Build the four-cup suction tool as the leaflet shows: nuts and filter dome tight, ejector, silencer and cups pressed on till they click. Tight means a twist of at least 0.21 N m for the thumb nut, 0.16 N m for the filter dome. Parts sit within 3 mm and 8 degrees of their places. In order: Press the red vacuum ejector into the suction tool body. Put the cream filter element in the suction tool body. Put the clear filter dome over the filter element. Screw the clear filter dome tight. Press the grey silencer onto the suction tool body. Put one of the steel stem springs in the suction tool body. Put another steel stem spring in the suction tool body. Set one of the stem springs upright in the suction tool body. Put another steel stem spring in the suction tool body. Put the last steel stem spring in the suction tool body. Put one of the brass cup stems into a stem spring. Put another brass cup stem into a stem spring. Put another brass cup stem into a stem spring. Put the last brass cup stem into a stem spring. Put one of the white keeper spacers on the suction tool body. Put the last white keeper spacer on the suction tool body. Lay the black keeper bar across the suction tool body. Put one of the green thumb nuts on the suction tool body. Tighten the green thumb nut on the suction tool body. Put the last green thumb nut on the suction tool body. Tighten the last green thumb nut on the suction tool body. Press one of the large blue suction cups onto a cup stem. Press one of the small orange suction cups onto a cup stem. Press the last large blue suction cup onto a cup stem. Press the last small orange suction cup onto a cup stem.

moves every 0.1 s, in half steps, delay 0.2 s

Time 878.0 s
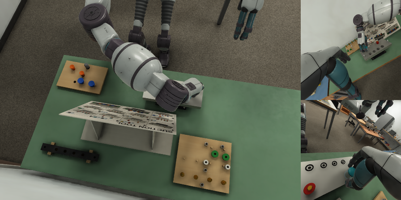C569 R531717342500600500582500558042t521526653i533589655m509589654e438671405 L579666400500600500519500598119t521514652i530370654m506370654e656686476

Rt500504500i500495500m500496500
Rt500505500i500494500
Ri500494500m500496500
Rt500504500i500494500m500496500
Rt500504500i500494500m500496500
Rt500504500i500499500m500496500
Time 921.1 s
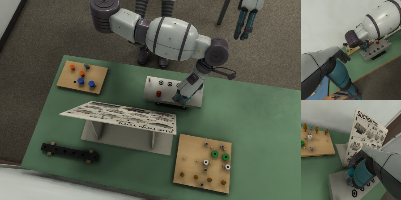C569 R531718341500600500418500443034t519530653i533586654m508583654e450660406 L579666400500600500519500598119t521514652i530370654m506370654e656685476

R500500500t501499500m501501501
R498500500t500501500
R496500501500498500500
R496500501500486500500e484488499
R500500500500472500500
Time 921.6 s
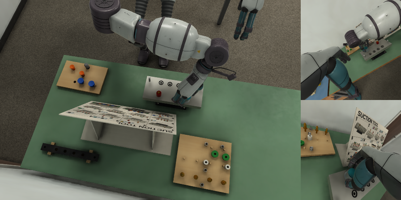C569 R531718341500600500418500442043t521526653i533589654m509589655e450660406 L580666400500600500519500598119t521514652i530370654m506370654e656685476

R500498500500452500500
R498500500500436500500
R498500500500418500500e408490499
R498500500502408498500e396514499
R498498500502404498500e392538502
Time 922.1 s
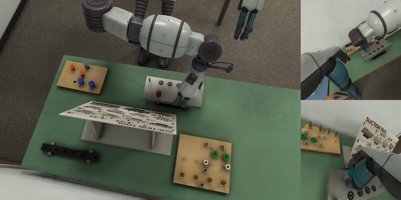C569 R531718341499600500445499417042t521527653i533589654m509589655e437657406 L580667400500600500519500598119t521514652i530370654m506370654e656686476

R498498500501402496500e397542505
R498500500499402496500e406534509
R498502500501402496500e418534509
R500498498501406496500e437534510
R500502498502412498500
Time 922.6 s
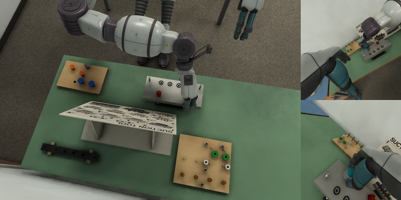C569 R531718342499600500525500403042t521527653i533589654m509589655e414664407 L579666400500600500519500598119t521514652i530370654m506370654e656686476

R500496498501416496500
R500502500502420498500
R500500498502422498500e504532499
R502502498502424498500e521528494
R502500498502430498500e531530494
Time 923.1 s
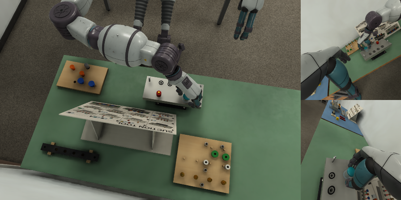C569 R531718342499600499584501445042t521527653i533589654m509589655e409673408 L579666400500600500519500598119t521514652i530370654m506370654e656685476

R502502500502444498500e535532493
R502498500502462498500e529518494
R500502500502480500500
hold
hold
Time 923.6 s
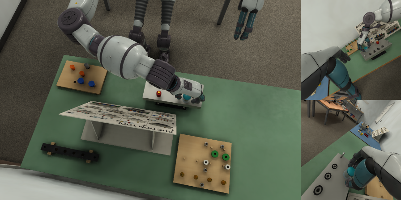C569 R531718341500600500600499490042t521527653i533589654m509589655e415679406 L580667400500600500519500598119t521514652i530370654m506370654e656686476

hold
Rt500502500i500499500m500497500
Rt500505500i500496500m500494500
hold
Rt500504500i500496500m500494500
Rt500504500i500496500m500494500
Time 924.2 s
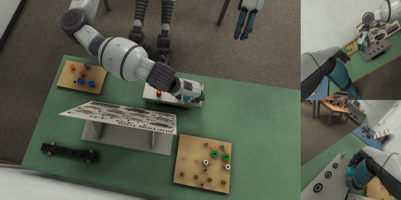C569 R531718341500600500600500492036t521529653i533587654m509585655e416679406 L580666400500600500519500598119t521514652i530370654m506370654e656685476

Rt500504500i500496500m500494500
Rt500504500i500501500m500494500
Rt500501500i500499500m500499499
Rt501507498i500496499m500497498
Rt501512497i499494499m500495497
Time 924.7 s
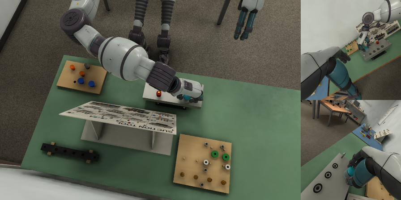C569 R531718341500600500600500492028t521533654i534584655m509579655e416679406 L580666400500600500519500598119t521514652i530370654m506370654e656685476

hold
Ri499494499m499493498
hold
Rt501511498i500493499
Rt501512497
hold
R500500500500504500500t501513497i499493498
R500500500500508500500
R500500502500516500500
R500500502500522500500
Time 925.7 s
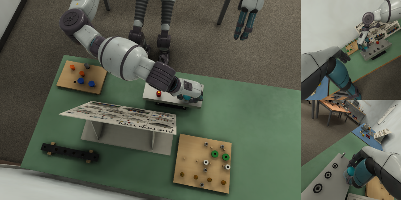C569 R531718341500600500599500489025t521535653i534583655m508578654e415679406 L579666400500600500519500598119t521514652i530370654m506370654e656685476

R500500500500530500500t502514496m500494497
R500500500500534500500t503515496i499493498m500493497
R500500500500536500500e478472504
R500500502500536500500
R500500502500538500500t503516496
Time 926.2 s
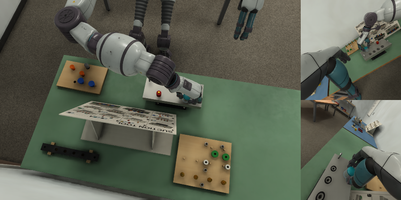C569 R531718341500600500593500464025t520535653i534582654m509577654e410675407 L579666400500600500519500598119t521514652i530370654m506370654e656686476

R502500502500538500500
R502500500498538500500
R502500500498536500500
R502500500500536500500e500470502
R502500500500538500500
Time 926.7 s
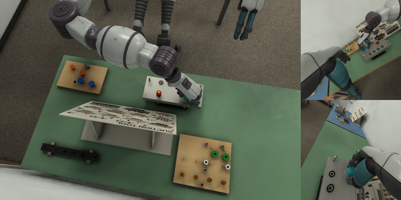C569 R531718342500600500577500436025t520535653i534582654m509577654e408668408 L579666400500600500519500598119t521514652i530370654m506370654e656685476

R502500500500538500500
R504500499498538500500
R504500499498536500500t507516496
R504500499500538500500e520478498
R504500499500538502500
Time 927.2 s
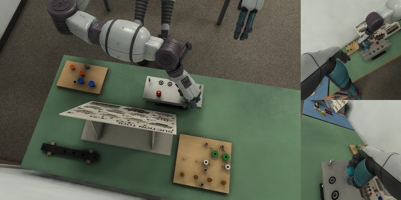C569 R531718342500600500553500415024t517535653i534580654m509577654e410663408 L579666400500600500519500598119t521514652i530370654m506370654e656685476

R504500499500538502500
R506500501498534502500t510516496i498495499
R506500499500530500500
R504500499500524500500
R504500499500518502500t513517496
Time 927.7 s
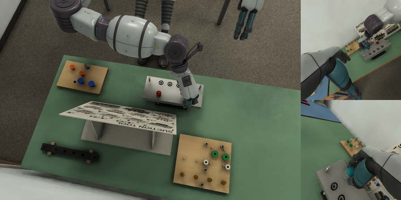C569 R531718341500600500526500403024t516534652i533580654m509577654e415659408 L579666400500600500519500598119t521514652i530370654m506370654e656685476

R506500499500512502500
Re512488500
R506500501500502500500
Rt514517496
hold
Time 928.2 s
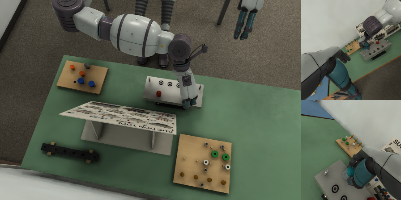C569 R531718341500600500518500402023t516534652i533580654m509576654e416658407 L579666400500600500519500598119t521514652i530370654m506370654e656685476

Rt509511498i499497499m500497499
Rt502503500i500499500m500499500
Rt500499500i500501500m500501500
hold
R506500501t501500500i500501500m500501500
Rt502500500i500502500m500501500
Rt502497500i500504500m500504500
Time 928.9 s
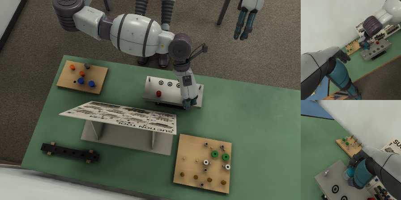C569 R531718341500600500518500402027t514532653i533581654m509577654e417658407 L579666400500600500519500598119t521514652i530370654m506370654e656685477

Rt505496500i500506500m500510500
Rt508496500i500504500m500511500
Rt508497500m500506500
Rt504499500
Rt500502500
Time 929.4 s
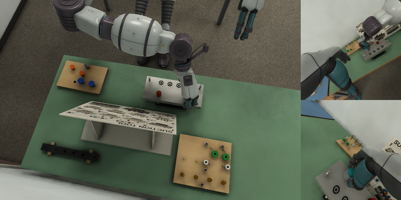C569 R532718341500600500518500402039t520527653i533587654m509588654e417658407 L580666400500600500519500598119t521514652i530370654m506370654e656685477

hold
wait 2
R501498504
R501496506t500501501
R501496506
hold
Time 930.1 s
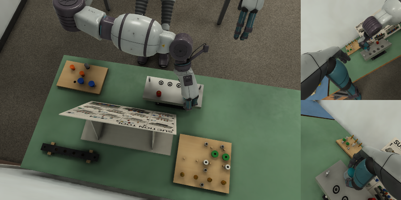C569 R532718342500600500518500402038t521529653i533587654m509588654e417657407 L579666400500600500519500598119t521514652i530370654m506370654e656685477

hold
hold
Rt500505500i500498501m500498501
Rt500507499i500497500m500496500
Ri500496500m500496500
Rt500501500i500495500m500495500
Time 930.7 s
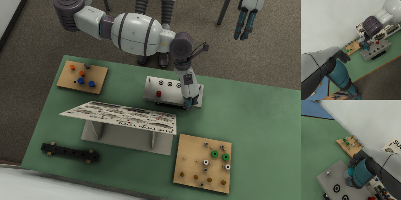C569 R532718342500600500518500402033t521532654i533585655m509586655e417657407 L579666400500600500519500598119t521514652i530370654m506370654e656685477

Rm500495500
Ri500496500m501500500
Rt500506498i500499499m500499499
Rt501513497i500497499m500496498
Rt501518495i499494498m499493497
Rt501513497i499495499m500494498
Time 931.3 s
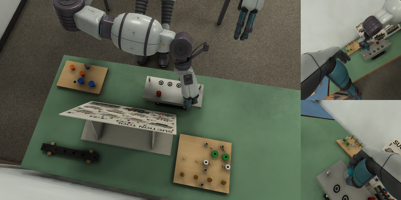C569 R532718342500600500518500402028t521533653i534581654m509583654e417657407 L580666400500600500519500598119t521514652i530370654m506370654e656685477

Rt501513497i499494499
R500500500500502500500
R500500500500510500500
R500500500500518500500
R500500500500524500500
R498500500500526502500t502514497m499493498
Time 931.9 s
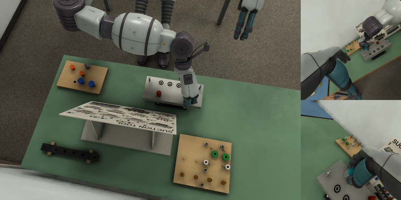C569 R532718342500600500512500401026t521535653i534580655m509583654e418657407 L579666400500600500519500598119t521514652i530370654m506370654e656685477

R498500500500526502500t504516496i499494498m499492497
R498500500500526502500t505517496m499490497
R498500500500526500500t507518495i499493498e524492498
R498500500500524500500e524486499
R496500501500516502500m499489496e516494499
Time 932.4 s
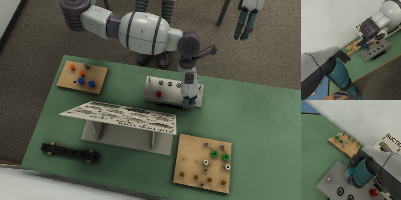C569 R532718342500600500490500400025t518536653i534579654m509584654e424656406 L580667400500600500519500598119t521514652i530370654m506370654e656685476

R498498498500508502500e510496500
hold
Rt509517496
hold
R498498500500506500500
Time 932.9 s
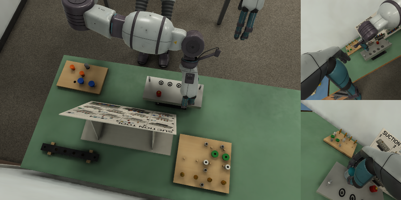C569 R532718342500600500484500401025t518536653i535579654m509583654e426655406 L580666400500600500519500598119t521514652i530370654m506370654e656685476

R498498500500514500500e510510498
R498498500500520500500e517524495
R498500498500522500500t510517495e519528494
R498500498500518500500e518518497
Re512508498
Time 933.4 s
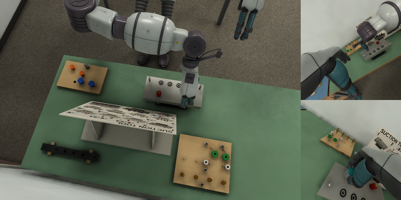C569 R532718343501600500474500403024t518536653i535579654m508583654e429659406 L580667400500600500519500598119t521514652i530370654m506370654e656686476

hold
hold
Rt511517496i497493498
Rt509513497i498495498m500492497
Rt503505499i499498499m500497499
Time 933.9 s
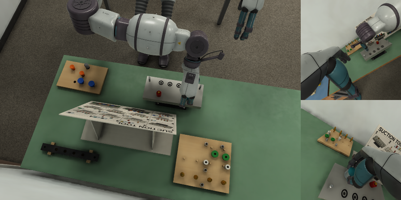C569 R532718342500600500471500404025t518536653i535579654m509583654e430660405 L580666400500600500519500598119t521514652i530370654m506370654e656685476

Rt499500500i500501500m500501500
Rt500499500
Ri500501500m500501500
Rt501500500i500501500m500501500
Rt501498500i500503500m500503500
R498500500t501493500i499509500m500507500
Rt502489500i499512500m500508500
Rt502492500i499509500m500505500
